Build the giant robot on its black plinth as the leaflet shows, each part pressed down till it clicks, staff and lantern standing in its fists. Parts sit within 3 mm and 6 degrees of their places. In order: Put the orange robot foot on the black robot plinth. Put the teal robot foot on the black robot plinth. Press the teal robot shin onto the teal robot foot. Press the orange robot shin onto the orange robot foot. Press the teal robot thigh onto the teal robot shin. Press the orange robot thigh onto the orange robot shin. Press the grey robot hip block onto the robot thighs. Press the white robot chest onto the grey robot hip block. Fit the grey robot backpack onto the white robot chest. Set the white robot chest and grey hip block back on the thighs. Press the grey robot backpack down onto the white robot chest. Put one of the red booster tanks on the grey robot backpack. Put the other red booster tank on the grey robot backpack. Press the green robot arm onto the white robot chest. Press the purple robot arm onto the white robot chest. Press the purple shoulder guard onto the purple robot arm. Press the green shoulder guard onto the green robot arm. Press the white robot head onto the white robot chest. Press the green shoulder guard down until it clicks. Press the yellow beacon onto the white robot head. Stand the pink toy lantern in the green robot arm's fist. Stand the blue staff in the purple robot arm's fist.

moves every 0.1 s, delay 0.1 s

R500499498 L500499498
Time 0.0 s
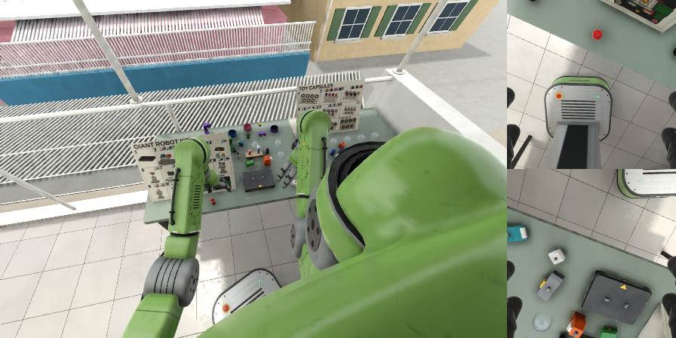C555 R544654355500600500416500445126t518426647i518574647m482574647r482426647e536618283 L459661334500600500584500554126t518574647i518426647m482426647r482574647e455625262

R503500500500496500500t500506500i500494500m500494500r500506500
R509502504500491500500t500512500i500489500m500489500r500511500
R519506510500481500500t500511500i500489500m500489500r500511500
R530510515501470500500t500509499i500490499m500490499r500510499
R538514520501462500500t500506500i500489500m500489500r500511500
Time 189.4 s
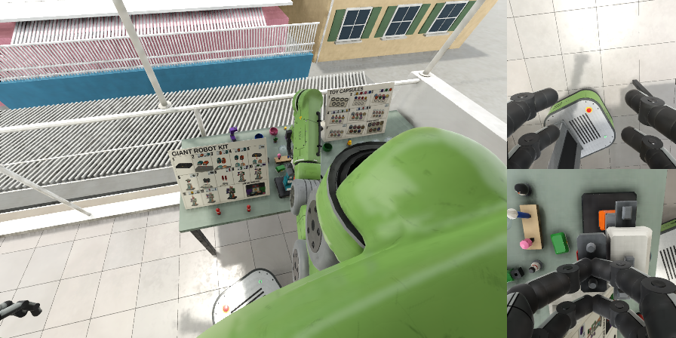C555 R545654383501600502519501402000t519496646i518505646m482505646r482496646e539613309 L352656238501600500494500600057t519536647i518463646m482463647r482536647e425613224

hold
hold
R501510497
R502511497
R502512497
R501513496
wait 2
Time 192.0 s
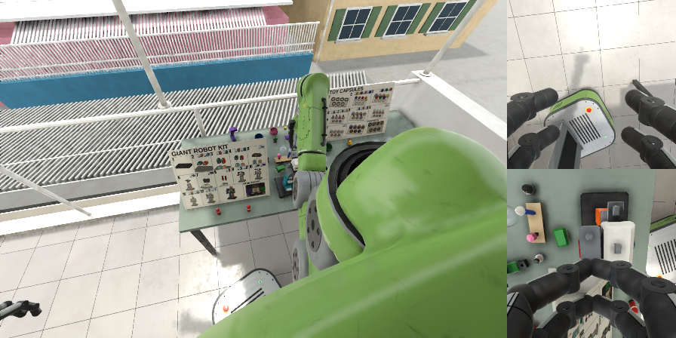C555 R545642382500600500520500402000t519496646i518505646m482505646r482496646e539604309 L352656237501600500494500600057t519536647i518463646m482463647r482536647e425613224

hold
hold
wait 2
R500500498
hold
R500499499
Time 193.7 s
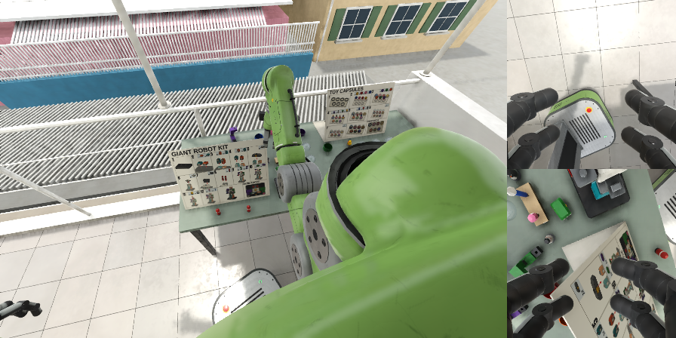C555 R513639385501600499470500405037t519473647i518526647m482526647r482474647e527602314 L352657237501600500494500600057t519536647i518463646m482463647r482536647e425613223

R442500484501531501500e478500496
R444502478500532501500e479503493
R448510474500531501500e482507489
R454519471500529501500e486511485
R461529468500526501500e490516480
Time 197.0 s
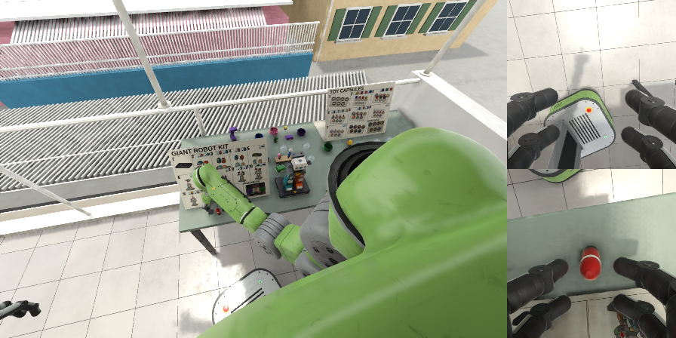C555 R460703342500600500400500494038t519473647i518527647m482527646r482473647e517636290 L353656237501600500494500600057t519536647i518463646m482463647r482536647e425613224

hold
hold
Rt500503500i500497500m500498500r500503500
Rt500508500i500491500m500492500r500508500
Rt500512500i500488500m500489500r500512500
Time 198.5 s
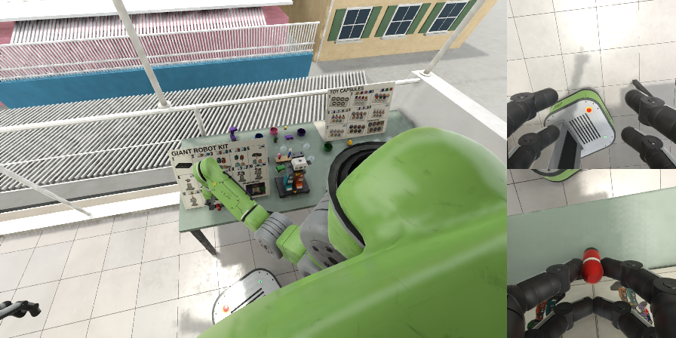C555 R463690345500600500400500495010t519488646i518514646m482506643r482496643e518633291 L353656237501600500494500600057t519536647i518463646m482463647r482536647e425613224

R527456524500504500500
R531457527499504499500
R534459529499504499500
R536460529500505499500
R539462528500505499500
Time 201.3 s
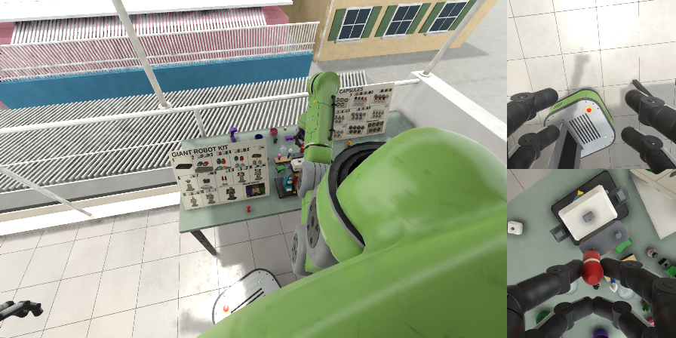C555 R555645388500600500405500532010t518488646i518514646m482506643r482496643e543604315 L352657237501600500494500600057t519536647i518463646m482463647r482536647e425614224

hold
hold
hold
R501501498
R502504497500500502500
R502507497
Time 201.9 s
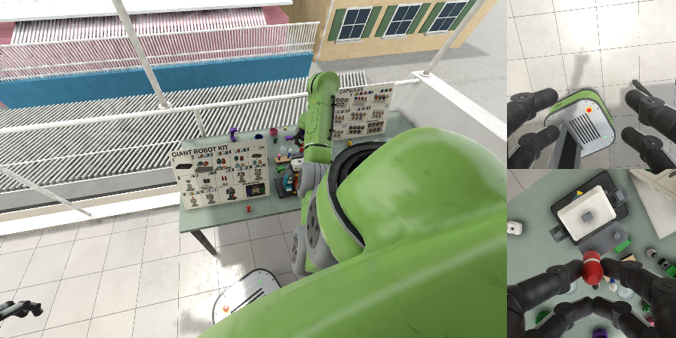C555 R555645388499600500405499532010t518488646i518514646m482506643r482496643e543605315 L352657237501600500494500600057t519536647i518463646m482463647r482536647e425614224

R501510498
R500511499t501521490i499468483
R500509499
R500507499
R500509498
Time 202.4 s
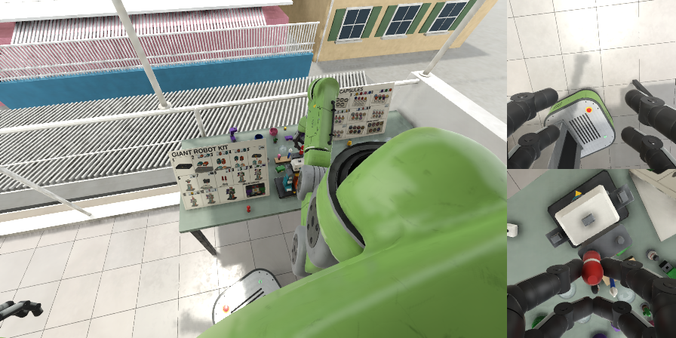C555 R555649388498600500405498532010t519488646i518514646m482506643r482496643e543608315 L352657237501600500494500600057t519536647i518463646m482463647r482536647e425614224

Ri499469483
R500509498
R500510498i499469483r500521488
R500510498t500522489i499468483
R500510498
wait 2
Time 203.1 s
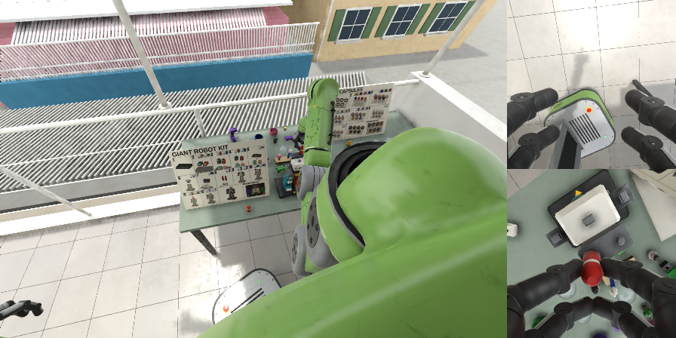C555 R555649389498600500405498532010t518488646i518513646m482506643r482496643e543608316 L352657238501600500494500600057t519536647i518463646m482463647r482536647e425614225

R501502499m500478487r500522487
R500503498
R500502498
R500500498
R500499498
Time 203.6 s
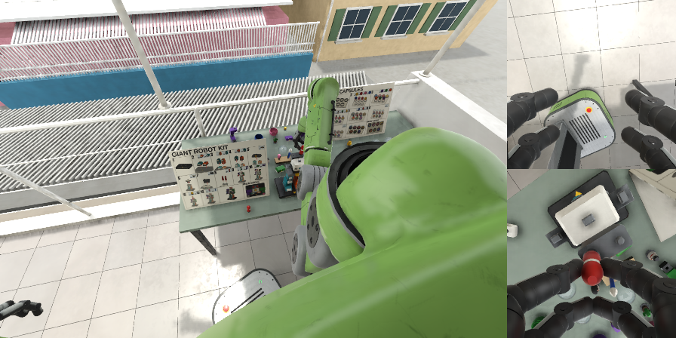C555 R555649388498600499405498532010t518488646i518513646m482506643r482496643e543607315 L352657237501600500494500600057t519536647i518463646m482463647r482536647e425614224

R500498498
hold
Rm500479488r500521488
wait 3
R501498499
R501497499t500521489i500469483r500520488
hold
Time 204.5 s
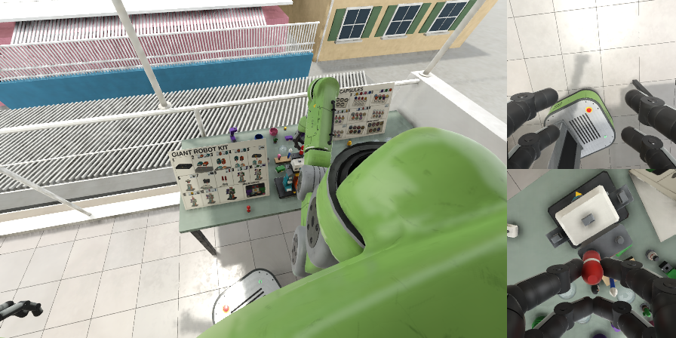C555 R555648387498600500405498532010t519488646i518514646m482506643r482496643e543607315 L352657237501600500494500600057t519536647i518463646m482463647r482536647e425614224

R500497499
hold
hold
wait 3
R501497499
R501495499
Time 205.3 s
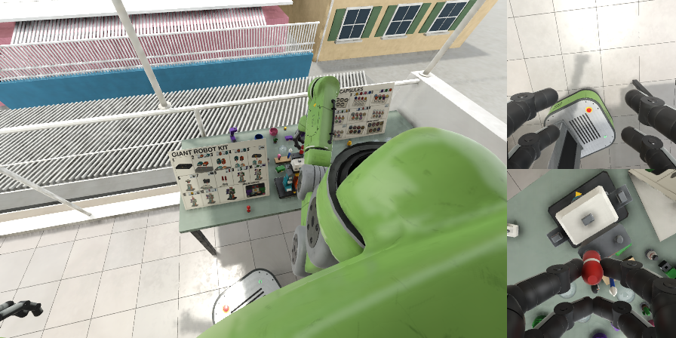C555 R555648388498600500405498532010t519488646i518514646m482506643r482496643e543606315 L352657237501600500494500600057t519536647i518463646m482463647r482536647e425614224

R500494499
R500495499
hold
hold
hold
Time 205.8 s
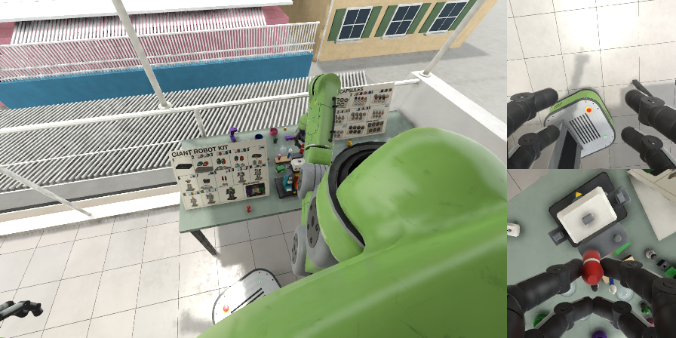C555 R555646388498600500405498532010t519488646i518514646m482506643r482496643e543605315 L352657237501600500494500600057t519536647i518463646m482463647r482536647e425614224

R500501499
R500504499501500500500
R501506499
R501507499
R500507499
R500507498
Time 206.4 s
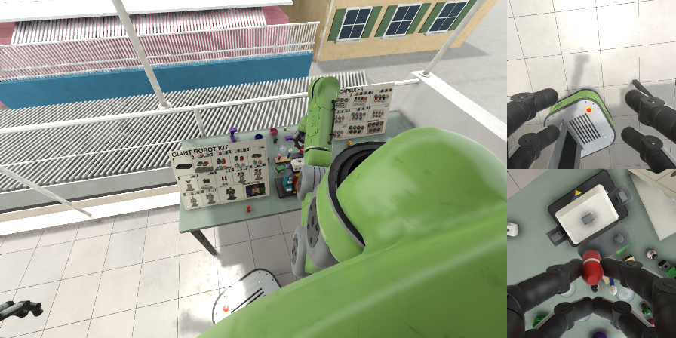C555 R555648388498600500405498532010t519488646i518514646m482506643r482496643e543608315 L352657237501600500494500600057t519536647i518463646m482463647r482536647e425614224

R500507498
R500508498t500521490i500468482r500521488
R500509499t500522489i500467481m500478487r500522487
R500510499
hold
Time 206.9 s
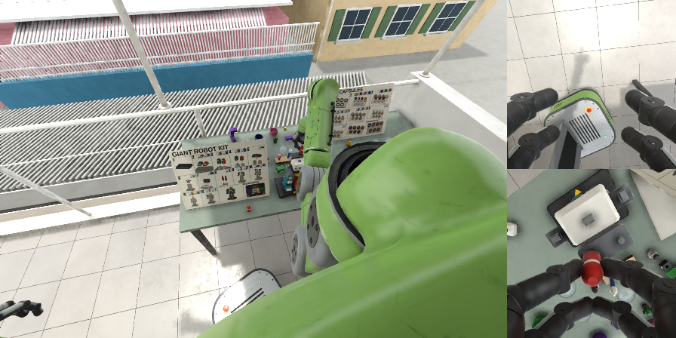C555 R555649389498600501405498532010t519488646i518513646m482506643r482496643e543608316 L352657238501600500494500600057t519536647i518463646m482463647r482536647e425614224

R500510498
Rt500523488i500467482m500477486r500523486
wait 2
R501502499t500512495i500482493m500487494r500512494
R500503498t500500501i500499500m500499500r500501500
R500503499t500499500i500501500m500501500r500499500
R500500498t500499500m500501500r500499500
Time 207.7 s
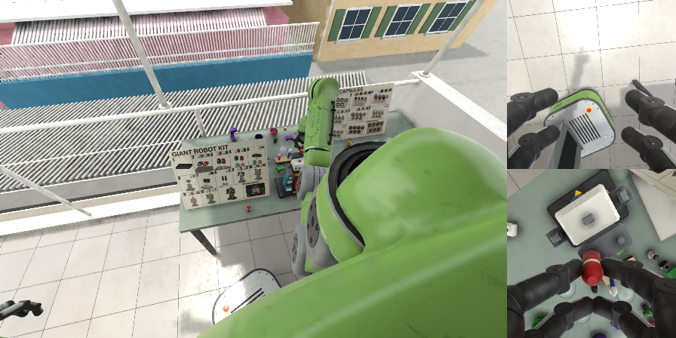C555 R555649388498600500405498532012t519486647i518515646m482507644r482494644e543608315 L352657237501600500494500600057t519536647i518463646m482463647r482536647e425614224

Rt500499499i500501499m500501499r500499499 L501499499
R501496498t500498499i500502499m500502499r500498499
R501493499t500491500i500509500m500511502r500488502
R501488499m500513503r500486503
R502481498500502500500i500506501m500512503r500487503
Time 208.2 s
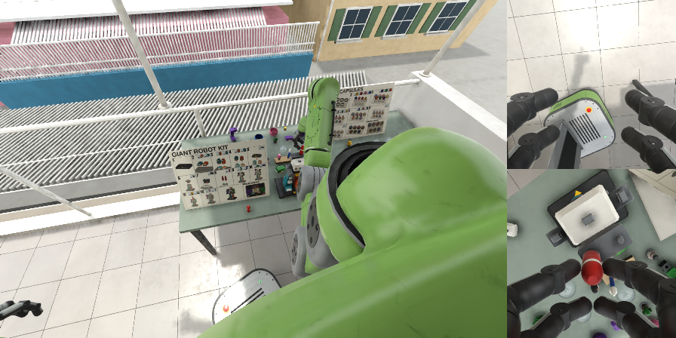C555 R555647388498600500405498532025t519480646i518520646m482514644r482488644e543606315 L352657237501600500494500600057t519536647i518463646m482463647r482536647e425614224

R504476497500504500500r500492501
R514480494500510500500e504482497 Le500501500
R524489490500518500500m500502500
R532507486499524499500
R537525484499528499500r500499501
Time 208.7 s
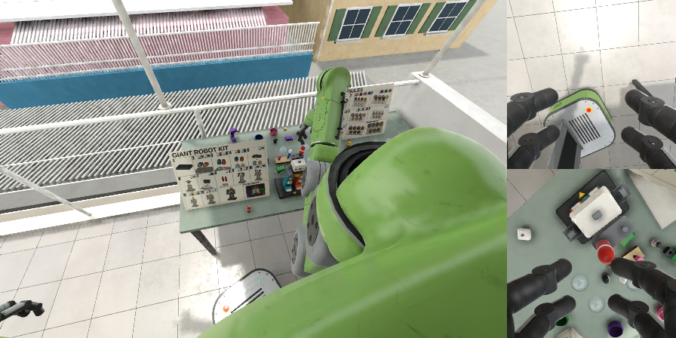C555 R562640385498600501414498551032t519476646i518524647m482523646r482477646e546603313 L352658237501600500494500600057t519536647i518463646m482463647r482536647e425615224

R536538485499527499500e510527490
R533545487500524499500e509527490 Le499500500
R528546489500521499500
R523541490500518500500
R516529492500513500500
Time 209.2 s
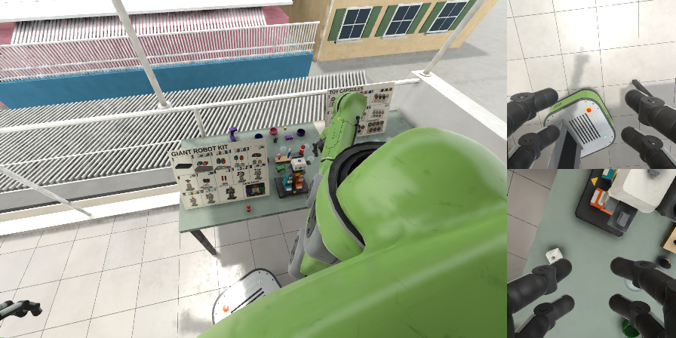C555 R580660378499600500445500584032t519476646i518524647m482523646r482476647e551616309 L352656237501600500494500600057t519536647i518463646m482463647r482536647e425614224

R510518494500508499500
R505509497
hold
hold
R500499499
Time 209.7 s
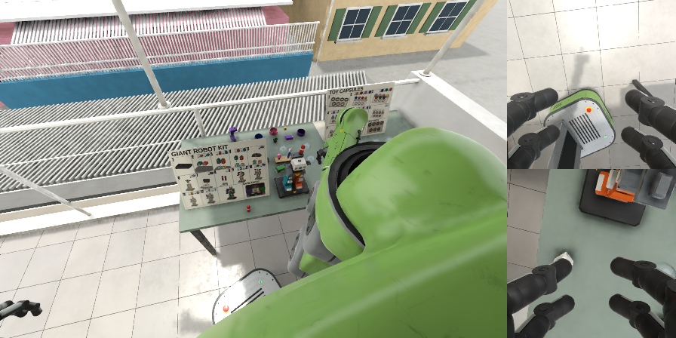C555 R583668376500600500454500589032t519476646i518524647m482523646r482476647e552619308 L352656237501600500494500600057t519536647i518463646m482463647r482536647e425614224

hold
R500499498500501500500 B503493500
B508482500
R502501501 B513469500
B517459499
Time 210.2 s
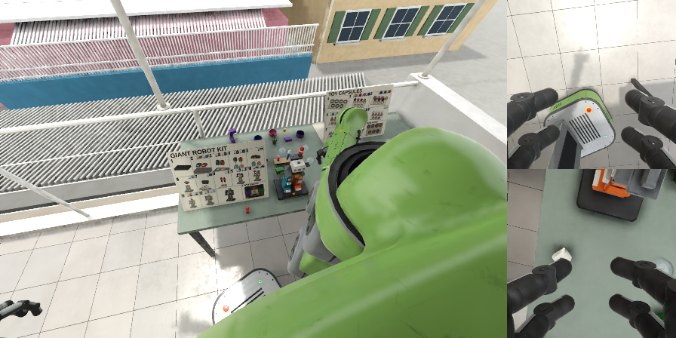C555 R584666378501600500455500589032t519476646i518524647m482523646r482476647e554619311 L353657239502600501494499600057t519536647i518463646m482463647r482536647e427614227

B520451499
B522447500
R501500501 B522446500
B521449500
B518455499
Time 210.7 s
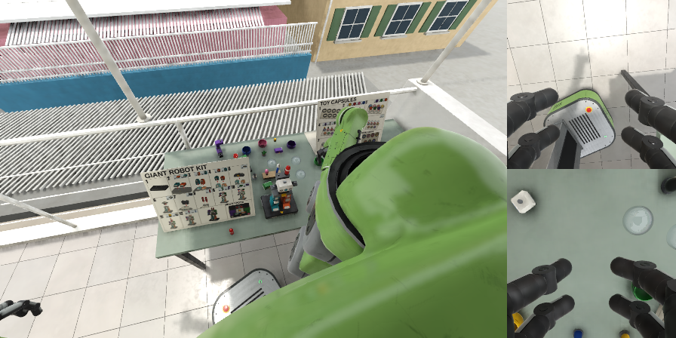C555 R583668376500600499455501589032t519476646i518524647m482523646r482476647e551619306 L352656237501600500494501600057t519536647i518463646m482463647r482536647e424614222

B514465499
B510476500
B505489500
hold
hold
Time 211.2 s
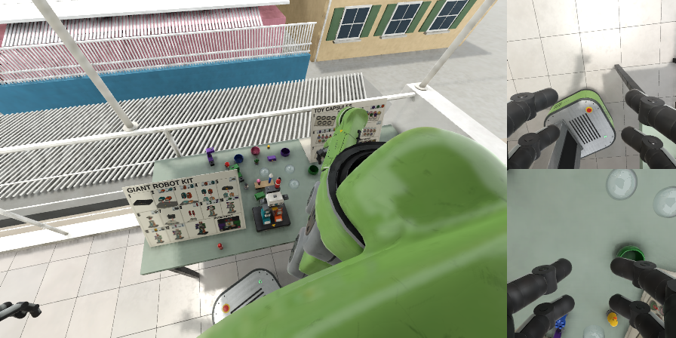C555 R583668375500600499455501589032t519476646i518524647m482523646r482476647e550619305 L351656236501600500494500600057t519536647i518463646m482463647r482536647e423614222

hold
hold
hold
hold
hold
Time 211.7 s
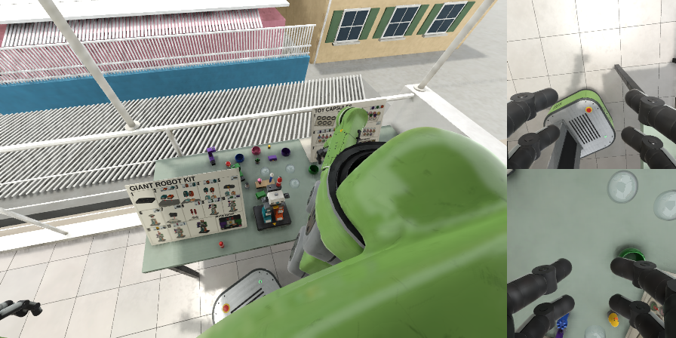C555 R583668376500600499455501589032t519476646i518524647m482523646r482476647e551619308 L352656238501600500494500600057t519536647i518463646m482463647r482536647e424614224

hold
hold
L502500505500497500500t500498500i500501501m500502500r500498500
L506500515500494500500t500495500i500505501m500505500r500495500
L511501529500489500500t500495500i500505500m500505500r500495500
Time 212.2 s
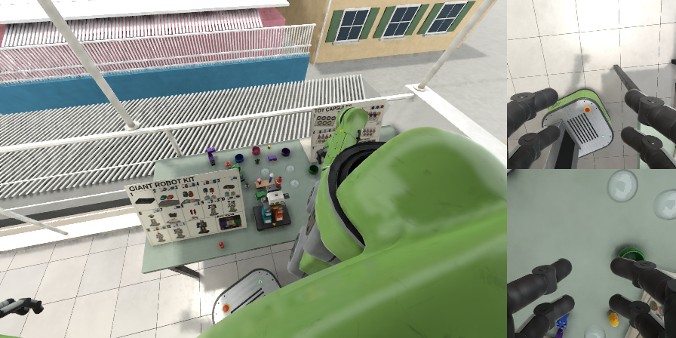C555 R584667376500600500455500589032t519476646i518524647m482523646r482476647e552619308 L354656241501600500490500599054t519534647i518465647m482465647r482534647e426614225

L517502541500484500500t500494500i500505500m500505500r500495500
L522502549500480500500t500495500i500506500m500506500r500495500e508505512
L526503552501477500500t500498500i500502500m500502500r500498500e510502512
L529504552501476500500t500492498i500511497m500512497r500488497e510503512
L532505550501475500500t500499500i500502500m500502500r500498500e510503512
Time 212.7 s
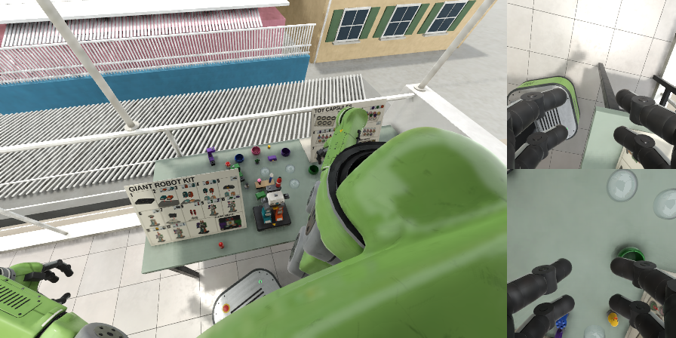C555 R583667376500600500455500589032t519476646i518524647m482523646r482476647e552619307 L365658266500600499454501589038t519527647i518472646m482473646r482527646e430617231

L536506548501474500500
L538507545501473500500
L542509542501473499500e512510508
Re500499500 L545510538501473499500e513510507
L548511533501472500500
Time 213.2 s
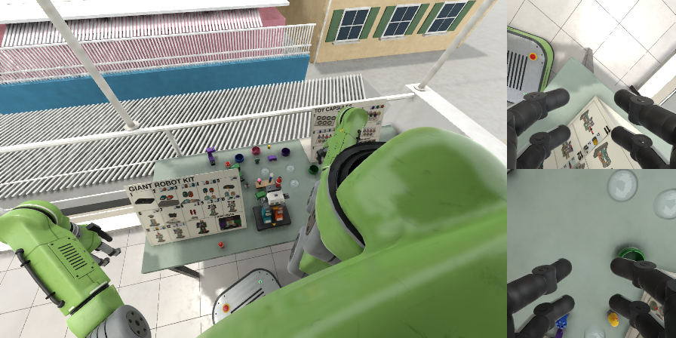C555 R583667376500600500455500589032t519476646i518524647m482523646r482476647e552618307 L387662291500600500417500556038t519527647i518473647m482473647r482527647e437621236

L550512529501472500500
L553513525501472499500e515511499
L554515520501473499500
L556515515501473499500
L557516511501474499500
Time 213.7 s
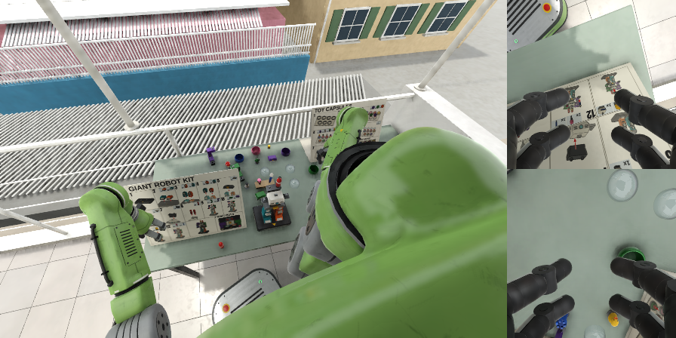C555 R583667376500600499455500589032t519476646i518524647m482523646r482476647e551618307 L416670304499600500400499507038t519527647i518473647m482473647r482527647e445629236

L558516507501475499500
L558517503501475499500
L558517499501476499500
L557516496501478498500
L553516494500480498500
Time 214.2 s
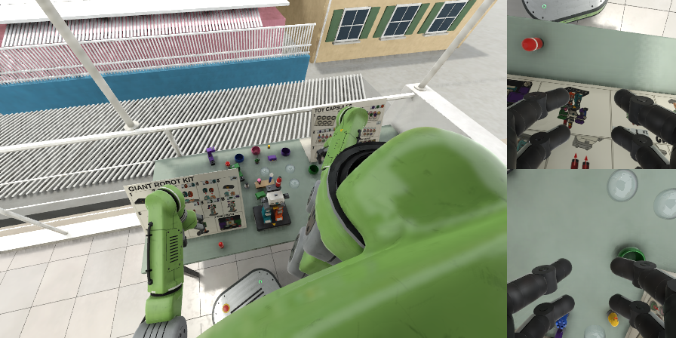C555 R583667376500600499455500589032t519476646i518524647m482523646r482476647e551618307 L448679306499600501407499463038t519527647i518473647m482473647r482527647e451638231

L546514493500482499500
L534510495500487499500
L521506496500492498500
L510503497501496499500
hold
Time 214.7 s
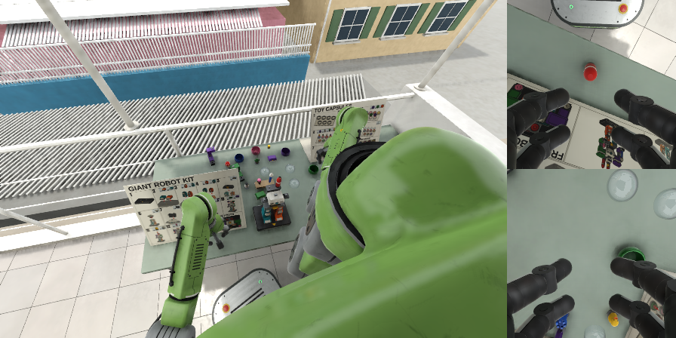C555 R583667376500600499455500589032t519476646i518524647m482523646r482476647e551618307 L464684304499600500417499444038t519527647i518473647m482473647r482527647e453641230

L500500498500500499500
L499499499
hold
L500501499
L500509499
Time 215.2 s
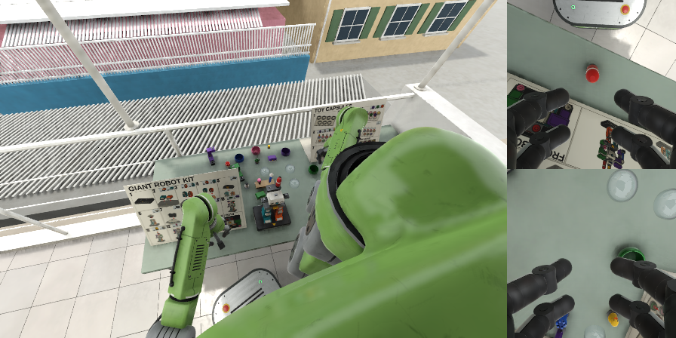C555 R583667376500600499455500589032t519476646i518524647m482523646r482476647e551618307 L464684304500600500417500444038t519527647i518473647m482473647r482527647e454641230

L500518499
L499531499
L499540498
L500535498
L500524498
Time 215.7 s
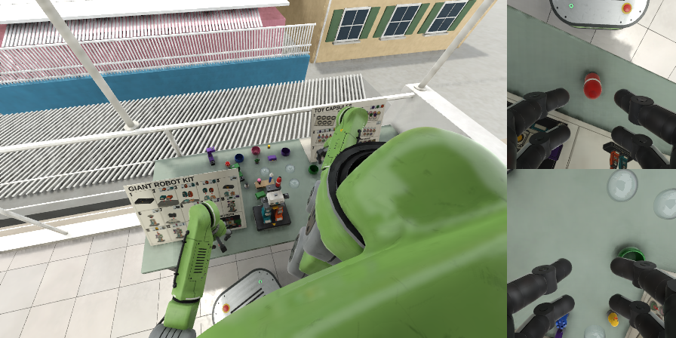C555 R583667376500600500455500589032t519476646i518524647m482523646r482476647e551618307 L464700304500600500417500444038t519527647i518473647m482473647r482527647e453645228

L500512498
hold
L500500499
hold
Lt500496500i500503500m500504500r500497500
L499499499t500491500i500509500m500509500r500491500
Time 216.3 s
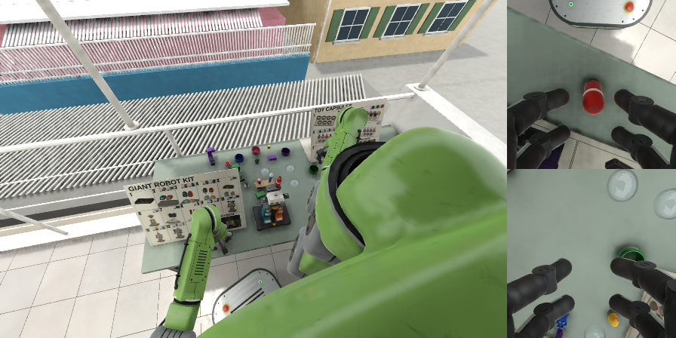C555 R583667376500600499455500589032t519476646i518524647m482523646r482476647e551618307 L464704304500600500417500444038t519527647i518473647m482473647r482527647e453646227

Lt500487500i500512500m500513500r500488500
Lt500488500i500513500m500513500r500488500
Lt500495498i500507498m500507498r500493498
Lt500487494i500519492m500519492r500482492
L500499499t500480490i500528485m500526485r500474486
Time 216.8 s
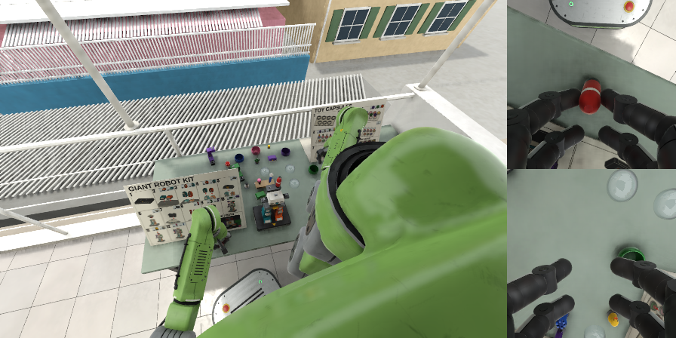C555 R583667376500600499455500589032t519476646i518524647m482523646r482476647e551618307 L464703304500600500417500444013t519514647i518485647m482488646r482512646e453646227

L500495499t500475487i500533481m500529482r500471483
L501490500t500475486i500535479m500526483r500473483
L505482502500498500500t499475486i500536478m500527483
L509474506500496500500t499476487i500536479m500526484r500475484
L516466513500494500500i500535479r500475485
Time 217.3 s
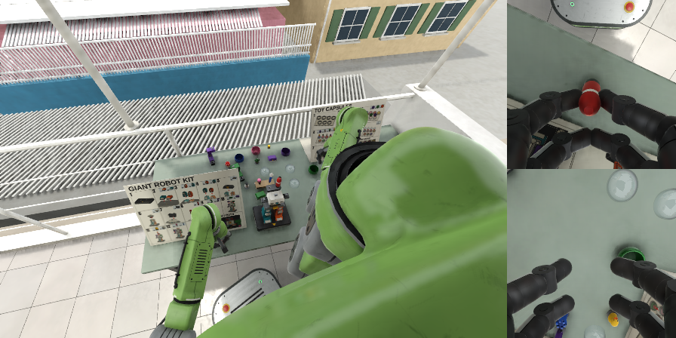C555 R583667376500600499455500589032t519476646i518524647m482523646r482476647e551618307 L466698305500600501418500443009t518511646i518486646m482495643r482505642e454644229

L523462518500491500500
L527459521500489500500t501477487i500534480m500525484r500476485
L529458523499489500500
L530457524500488499500t500477488i500533481m500524485r500476486
L530457523500488499500
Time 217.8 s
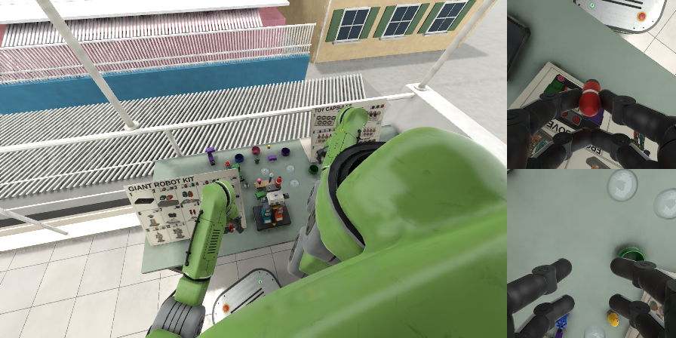C555 R583667376500600499455500589032t519476646i518524647m482523646r482476647e551618307 L479676316499600500430500429009t519511645i518486646m482495643r482505643e460636247

L530457523500488500500
L530457523500489500500
L530457523500489499500
L530458523500488499500t500478489i500533482m500523486r500477486
L531463524501487500500
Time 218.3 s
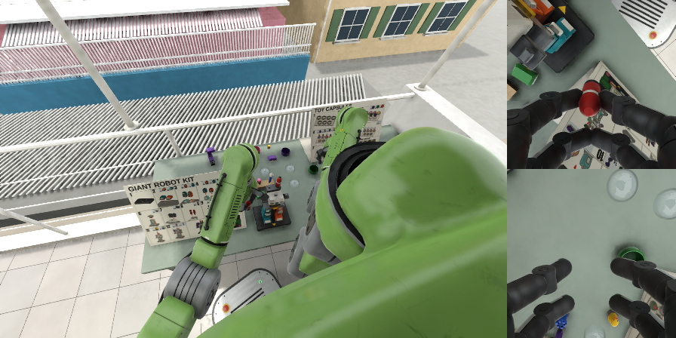C555 R583667376500600500455500589032t519476646i518524647m482523646r482476647e551618307 L494656328499600500446500416009t518511646i518486646m482495643r482505643e468621261

L532469525501487500500
L529481522501489499500t500479489i499532483m500522487r500478487
L524491518501491499500i499531483
L514499511501494499500t500480490i499530484m500521488r500479488
L506502504501497499500i499530484
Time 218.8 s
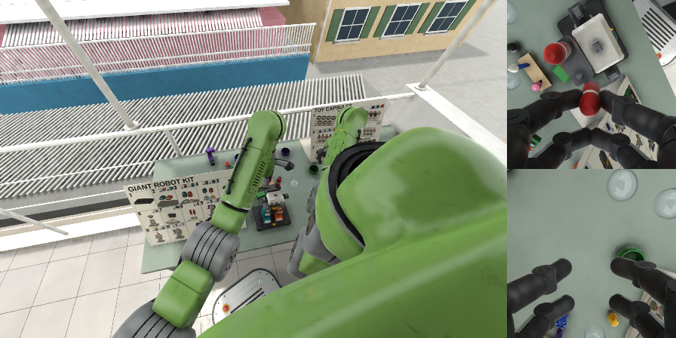C555 R583667376500600499455500589032t519476646i518524647m482523646r482476647e550618307 L511642341499600500466499406009t518511646i518486646m482495643r482505643e480607276

L501503499i499530484r500480489
L500501498501500500500i499529484m500520488
hold
hold
hold
